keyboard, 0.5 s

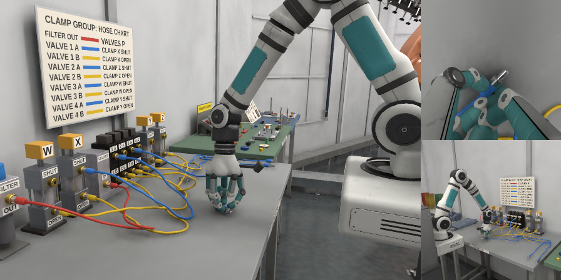R 40 376 832, -1 98 -18, -97 -6 -24, 13, tips 0 -18 140, -20 6 93, 10 7 144, -9 10 148, 12 3 124. Base. Camera 393, 0 22 98, 100 -1 0

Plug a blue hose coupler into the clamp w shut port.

> z16 thumb 0 -8 -2 middle 0 10 5 ring -4 12 -1
